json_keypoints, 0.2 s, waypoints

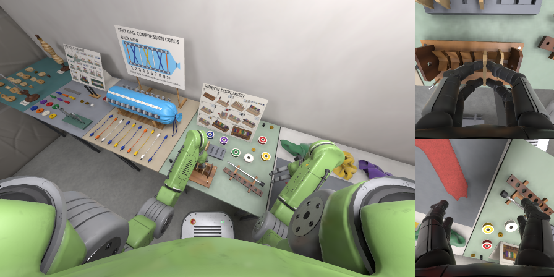R 304 -385 167, 0 0 -100, 0 100 0, 126, tips 18 -74 147, 18 74 147, -18 74 147, -18 -74 147. L 407 50 94, 0 1 -100, -38 -92 -1, 1, tips 18 8 146, 18 -9 146, -18 -8 146, -18 9 146. Base. Head 0 57. Camera 102 -1 830, 54 0 -84, 0 -100 0
{"right": {"points": [304.7, -385.7, 287.0, 304.4, -458.5, 166.8, 304.5, -312.4, 167.1], "thumb": [18.4, -73.8, 146.7], "index": [18.4, 73.6, 146.7], "middle": [-18.4, 73.6, 146.7], "ring": [-18.4, -73.6, 146.7]}, "left": {"points": [407.4, 48.5, 213.6, 403.3, 40.1, 93.5, 411.2, 59.2, 93.6], "thumb": [18.4, 7.7, 146.3], "index": [18.4, -8.9, 146.4], "middle": [-18.4, -8.2, 146.1], "ring": [-18.4, 8.5, 145.5]}, "base": [0.0, 0.0, 0.000], "head": [0.002, 0.999]}

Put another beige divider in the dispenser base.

{"right": {"points": [304.3, -385.7, 286.9, 304.1, -458.6, 166.8, 304.1, -312.5, 167.0]}, "left": {"points": [405.6, 48.8, 210.0, 402.5, 39.8, 90.0, 410.3, 58.2, 90.0], "thumb": [18.4, -4.3, 140.7], "index": [18.4, 7.6, 138.6], "middle": [-18.4, 8.0, 138.6], "ring": [-18.4, -5.6, 138.4]}, "base": [0.0, -0.1, 0.000], "head": [-0.001, 0.999]}
